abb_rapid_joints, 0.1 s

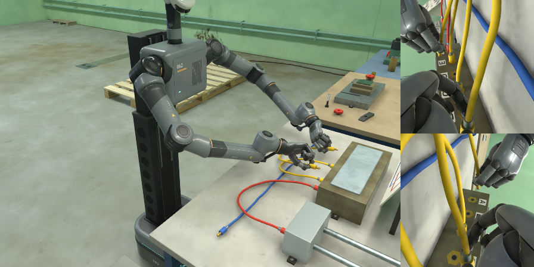R joints 46 24 -70 71 -29 -21 23, 696 60 71, 87 -10 -48, 15 98 8, 5, tips 16 30 108, 25 58 109, 6 45 63, -14 43 56. L joints 30 55 -53 71 -15 17 9, 704 268 50, 84 5 -54, -11 99 -7, 5, tips 17 -31 108, 25 -59 109, 6 -45 63, -14 -43 56. Torso joints 689. Base. Camera 974 -1032 795, -54 70 -48, 80 60 -2
T_ROB_R: MoveAbsJ [46.0,24.4,-69.9,70.9,-29.0,-21.0,23.0], vmax, fine, tool0;
T_ROB_R: g_MoveTo 4.7;
T_ROB_R: Set_thumb [16.2,30.5,108.0];
T_ROB_R: Set_index [25.0,58.3,109.0];
T_ROB_R: Set_middle [5.6,45.1,63.0];
T_ROB_R: Set_ring [-13.5,42.6,56.1];
T_ROB_L: MoveAbsJ [30.1,55.0,-53.4,71.4,-14.8,17.0,8.6], vmax, fine, tool0;
T_ROB_L: g_MoveTo 4.6;
T_ROB_L: Set_thumb [16.5,-30.6,108.0];
T_ROB_L: Set_index [25.0,-58.5,109.0];
T_ROB_L: Set_middle [5.6,-44.8,63.2];
T_ROB_L: Set_ring [-13.5,-42.6,56.2];
Set_torso [689.1];
Set_base [0.0,0.0,0.0];

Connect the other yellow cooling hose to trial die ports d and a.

T_ROB_R: MoveAbsJ [48.3,20.9,-70.2,65.3,-27.9,-15.9,22.4], vmax, fine, tool0;
T_ROB_R: g_MoveTo 0.0;
T_ROB_R: Set_thumb [19.9,43.9,101.3];
T_ROB_R: Set_index [24.0,46.0,101.5];
T_ROB_R: Set_middle [5.6,45.2,63.0];
T_ROB_R: Set_ring [-13.3,41.9,56.7];
T_ROB_L: MoveAbsJ [32.8,54.4,-55.3,66.9,-14.3,22.7,8.3], vmax, fine, tool0;
T_ROB_L: g_MoveTo 0.0;
T_ROB_L: Set_thumb [19.5,-36.6,105.0];
T_ROB_L: Set_index [24.0,-52.6,105.0];
T_ROB_L: Set_middle [5.6,-44.1,63.8];
T_ROB_L: Set_ring [-13.4,-42.2,56.4];
